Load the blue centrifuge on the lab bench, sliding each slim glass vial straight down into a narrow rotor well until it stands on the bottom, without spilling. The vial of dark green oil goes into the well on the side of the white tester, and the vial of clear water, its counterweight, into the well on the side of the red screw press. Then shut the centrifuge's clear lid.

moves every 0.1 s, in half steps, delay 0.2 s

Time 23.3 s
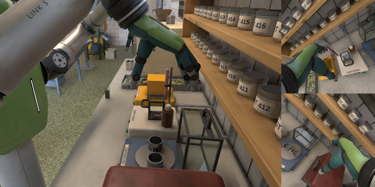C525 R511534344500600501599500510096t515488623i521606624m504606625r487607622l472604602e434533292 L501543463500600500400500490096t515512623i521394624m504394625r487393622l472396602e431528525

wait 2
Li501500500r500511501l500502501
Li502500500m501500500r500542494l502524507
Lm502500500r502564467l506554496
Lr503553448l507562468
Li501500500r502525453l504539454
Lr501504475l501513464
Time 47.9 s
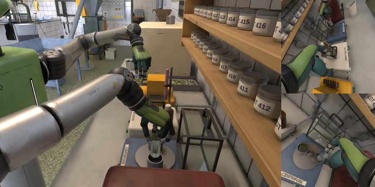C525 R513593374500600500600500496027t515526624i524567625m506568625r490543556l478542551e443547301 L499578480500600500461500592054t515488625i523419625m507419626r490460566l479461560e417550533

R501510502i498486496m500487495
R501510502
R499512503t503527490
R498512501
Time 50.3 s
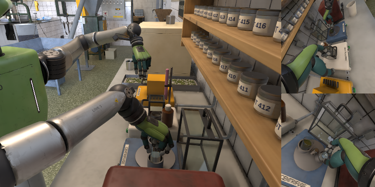C525 R513605374501600500600499496026t515526624i524567625m506568625r490543556l478542551e443553301 L499578480501600500461500592054t515488625i523419625m507419626r490460566l479461560e417550533

hold
hold
hold
Rt501515496i498492498m500493498
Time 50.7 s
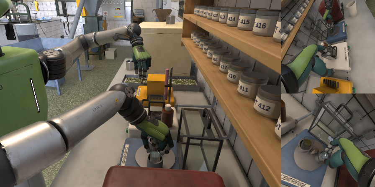C525 R513605374500600500600500496027t516526624i524567625m506568625r490543556l478542551e443553301 L499578480500600500461500592054t515488625i523419625m507419626r490460566l479461560e417550533

Rt500503500i500499500m500499500
Rt500499500i500501500m500501500
Rt500499500i500502500m500502500
Rt500499500i500502500m500502500
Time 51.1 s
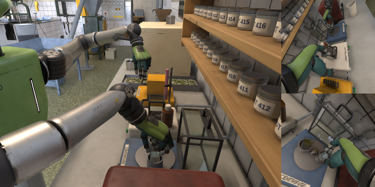C525 R513605374500600500600500496029t516524624i524568626m506568625r490543556l478542551e443553301 L499578480500600500461500592054t515488625i523419625m507419626r490460566l479461560e417550533

Rt500498500i500503500m500502500
Rt500493500i500507500m500507500r500499502l500499502
Rt500492500i500509500m500508500r500497504
Rm500506500r500498507l501498505
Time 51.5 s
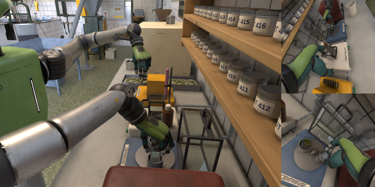C525 R513605374500600500600500496033t516522624i524571626m506571625r490543556l478542551e443553301 L499578480500600500461500592054t515488625i523419625m507419626r490460566l479461560e417550533

Rt499497500i500503500l500499504
Rr500500504l500500503
Rr500500502l500500502
R500496500r500500502
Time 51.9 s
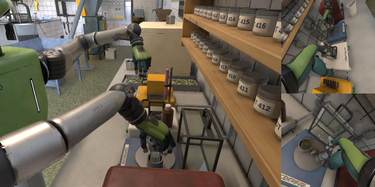C525 R513605374500600500600500496048t515515624i524578626m506578625r490541563l478540556e443553301 L499578480500600500461500592054t515488625i523419625m507419626r490460566l479461560e417550533

R500484500r500500502l501500502
R500466500
R500446500l501500501
R501438502499500496500l500499501
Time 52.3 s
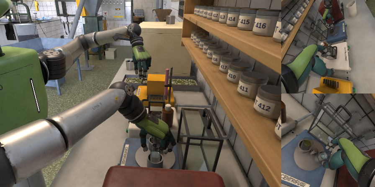C525 R513602374500600500600500496048t515515624i524578626m506578625r490541565l478540558e443552301 L499578480500600500461500592054t515488625i523419625m507419626r490460566l479461560e417550533

R501446504499500484500
R502458506499500472500l500499501e492476491
R500468507500502467500
R501468509499502465500
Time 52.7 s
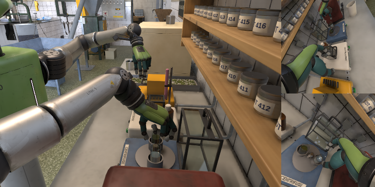C525 R513591375508600499600492496048t515515624i524578626m506578625r490541566l478539559e443547300 L499578480500600500461500592054t515488625i523419625m507419626r490460566l479461560e417550533

R501470509499502465500
R501468509497502463500
R503470508497502463500
R504474509499500465500e501498502
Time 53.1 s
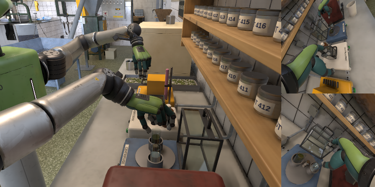C525 R515583376534594497594466495048t515515624i524578626m506578625r490541566l478539560e442545299 L499578480500600500461500592054t515488625i523419625m507419626r490460566l479461560e417550533

R507476510500500464500e502500503
R513476508500502464500
R521478510499502465500
R537480512499502465500
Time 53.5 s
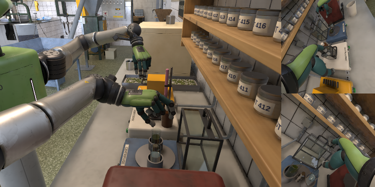C525 R517576378560580496580440495048t515515624i524578626m506578625r490541566l478539560e442545299 L499578480500600500461500592054t515488625i523419625m507419626r490460566l479461560e417550533

R563484516499500465500e518516531
R580490517498500468500e521518539
R578494513498502475500e519520540
R562498510500502481500e515520533
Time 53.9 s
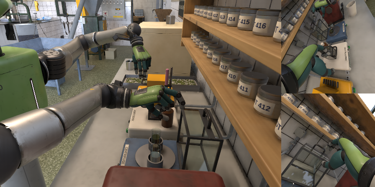C525 R528572381576564494564423495048t515515624i524578626m506578625r490541566l478539560e444547303 L499578480501600500461500592054t515488625i523419625m507419626r490460566l479461560e417550533

R542500506500500486500e511516524
R527500504499500491500
R513500501499500496500
hold
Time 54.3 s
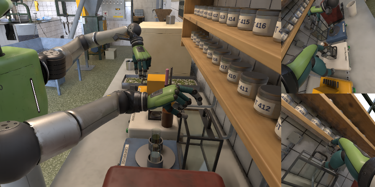C525 R540571382584554493554416495048t515515624i524578626m506578625r490541566l478539560e448551311 L500578480500600500461500592054t515488625i523419625m507419626r490460566l479461560e417550533

hold
hold
R511506498t500505500i500495500m500495500
R522510497i500494500
R531512499t500505500i500494500m500495500
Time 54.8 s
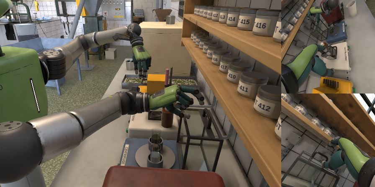C525 R541571383585553493553415496048t515515624i524578626m506578625r490541566l478539560e448552311 L499578480500600500461500592054t515488625i523419625m507419626r490460566l479461560e417550533

R533512500t500505500i500494500m500495500
R535512499t500504500m500495500
R534512497t500504500
R529510497t500507499i499496499m500497499l501500499e503522512
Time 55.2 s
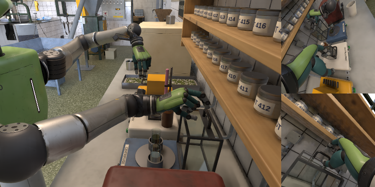C525 R547574382585553493553415495037t515521625i524571626m506572625r490541566l478539560e449554314 L499578480500600500461500592054t515488625i523419625m507419626r490460566l479461560e417550533

R523508499t500502500i499500500m500499500l501500500e503526508
R513506498m500501500
Ri500502500
Rm500501500
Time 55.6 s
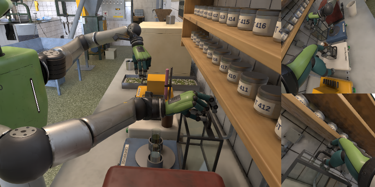C525 R554576382584553493553415495026t515527624i523567625m506568625r490541566l479539559e450559317 L499578480500600500461500592054t515488625i523419625m507419626r490460566l479461560e417550533

R500502500t500499500
hold
hold
Rt500498500
hold
Rt500497500
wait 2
R500502500t500503500i500496500m500495500
hold
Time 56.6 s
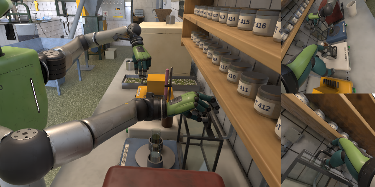C525 R554576381585553493553415495028t515526624i523569625m506569625r490541566l479539560e450559317 L499578480500600500461500592054t515488625i523419625m507419626r490460566l479461560e417550533

Ri500496500
Rt500503500i500495500m500495500
Rm500495500
Rt500503500i500495500m500495500
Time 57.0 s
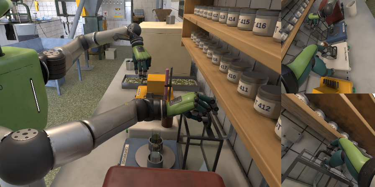C525 R554576381585553493553415495021t515529624i523565625m506564625r490541566l479539560e450560317 L499578480500600500461500592054t515488625i523419625m507419626r490460566l479461560e417550533

Ri500495500m500495500
Rt500503500i500495500m500495500
Rt500503500i500495500m500495500
Rt500503500i500495500m500495500
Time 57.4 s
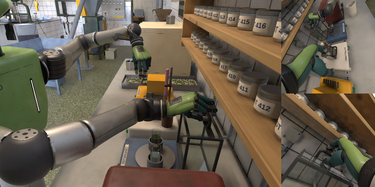C525 R554576381585553493553415495012t515532624i523559625m506558625r490541566l479539560e450560317 L499578480500600500461500592054t515488625i523419625m507419626r490460566l479461560e417550533

Rt500503500i500495500m500495500
Rt499503501i500495500m500496500
Rt499503501i500499500
Rt500504500
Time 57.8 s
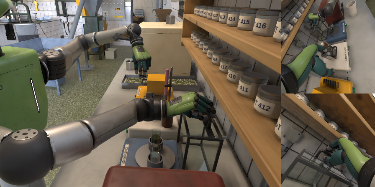C525 R554576381585553493553415495003t516535624i524554626m506552625r490541566l479539560e450560317 L499578480500600500461500592054t515488625i523419625m507419626r490460566l479461560e417550533

R494498502t500506500
R482494502500498500500t500503499i500496499m500499499e495518484
R461488502t501506498i499494498m500496498r500500499l500500499e491522472
R440486503501496502500t501510496i498492497m499494497r500500497l500500497e488506463
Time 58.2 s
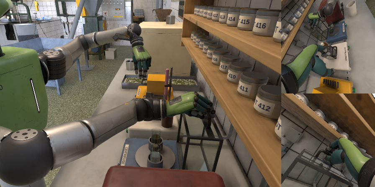C525 R554576382585553493553415495000t515539625i524554626m506551626r490541566l479539560e450559317 L500578480500600500461500592054t515488625i523419625m507419626r490460566l479461560e417550533

R422490506501494502500t501511496i498492497m499494497l501500497e486496457
R406496507498492501500r500500497e482496454
R399504506498492501500i498493498r500500497l501501497e481500457
R395514507501492502500e482506462
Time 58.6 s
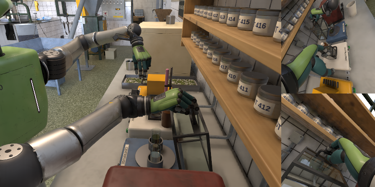C525 R540573383584553496553415497000t515542624i524552625m506549625r490540563l479539557e447562309 L499578480500600500461500592054t515488625i523419625m507419626r490460566l479461560e417550533

R399524506501492502500r500500497e484514468
R402534507499492503500r500501497l500500498e485522474
R406546507499492503500e487528480
R411554506498492501500m500496498r500501497l500500498e487534484
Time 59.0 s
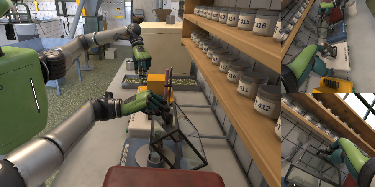C525 R517577385584554502554416500000t515541624i523552626m506549624r490540560l479540554e443563301 L499578480500600500461501592054t515488625i523419625m507419626r490460566l479461560e417550533

R420562505498492501500e488538489
R427568505501492502500e488544493
R438566505501494502500r500501499l500501499e488542496
R453560505499494503500e490536499
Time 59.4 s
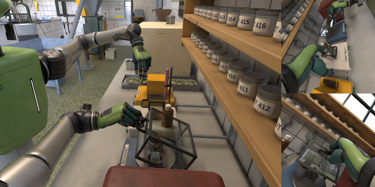C525 R499590386583555506555416504000t516541624i523551626m506548624r490541557l479540552e440570297 L500578480500600500461500592054t515488625i523419625m507419626r490460566l479461560e417550533

R469544504e492526498
R478530503e494518499
R485522503500498500500e497512499
R489516502
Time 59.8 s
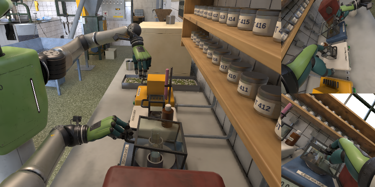C525 R490602387583556509555417506000t516541624i523552626m506548624r490542557l478541551e438579297 L500578480500600500461500592054t515488625i523419625m507419626r490460566l479461560e417550533

R489514502500498500500
R492510503
R494504502498498501500
R496502501
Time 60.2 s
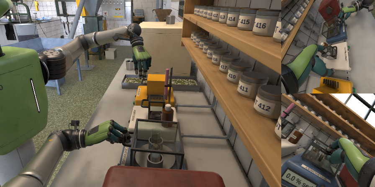C525 R489606387583555510555417506000t516541624i523552626m506548624r490542557l478541551e437581297 L500578480500600500461500592054t515488625i523419625m507419626r490460566l479461560e417550533

R496502501t499510496r499501499l500501499
R497504502
R497504502
R494504502
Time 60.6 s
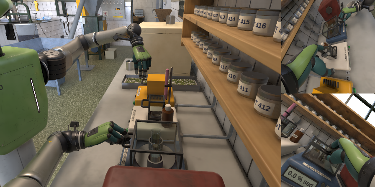C525 R488607387582556510555417507000t516540624i523552626m506548624r490543556l478541551e437582296 L500578480500600500461500592054t515488625i523419625m507419626r490460566l479461560e417550533

hold
R496504501
R496506501
R494508502t499508498
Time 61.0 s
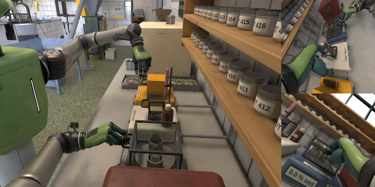C525 R488608387583556510555417506000t515541624i524554626m506548624r490543556l478542550e437583297 L500578480500600500461500592054t515488625i523419625m507419626r490460566l479461560e417550533

Rt501509497
hold
Ri498489496
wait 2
R492504503t500504498i499495498m500498499
R488504503t499500500i499500500m500499500
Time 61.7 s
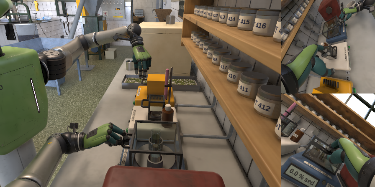C525 R488608387583555510555417506000t516543623i525555627m506549624r490543556l478542550e436583297 L500578480500600500461500592054t515488625i523419625m507419626r490460566l479461560e417550533

R484504505t500499500i499500500m500501500
R480500506t500498500i499499499m500501499e502498503
R471496507t500497500i499498499m500500498e502498503
R463488510500498500500t500496500i499497498m499498497
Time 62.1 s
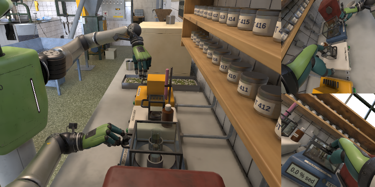C525 R486608387582556509555417506000t516543623i525562628m507554627r490543556l478542550e436584297 L500578480500600500461500592054t515488625i523419625m507419626r490460566l479461560e417550533

R455470520t499490501i498500498m499503497r500499504l500499503e496524508
R451452527t499485501i498502496m499506496e490544514
R464448526t499486501m499509496r500498507l501498506e488552518
R479450523i500505499m500507499l501499503e490546521
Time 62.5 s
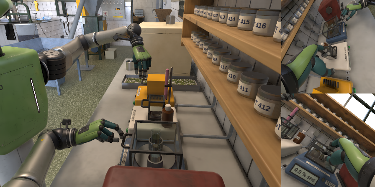C525 R479604390582556510556417507011t516536624i524564627m506560626r490542558l478541552e436585298 L499578480501600500461500592054t515488625i523419625m507419626r490460566l479461560e417550533

R485460517m500502500r500500504e497528521
R490476511t500499500r500500502l501499503
R496488508r500500502
Ri500499500
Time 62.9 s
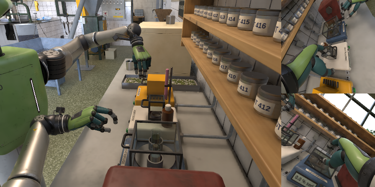C525 R474594394582556510556417507030t515524624i523570625m506570625r490541564l479540556e435594303 L499578480500600500461500592054t515488625i523419625m507419626r490460566l479461560e417550533

R500500500r500500501l500500502
Rr500499501
hold
hold
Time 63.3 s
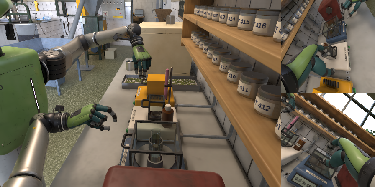C525 R474594395582556510555417507030t515524624i523569625m506570625r490541565l479539559e435594303 L499578480500600500461500592054t515488625i523419625m507419626r490460566l479461560e417550533

hold
hold
hold
hold
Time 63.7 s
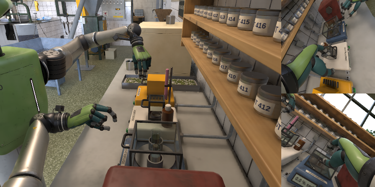C525 R474594395582556510555417507030t515524624i523569625m506570625r490540566l479539560e435594303 L499578480500600500461500592054t515488625i523419625m507419626r490460566l479461560e417550533

hold
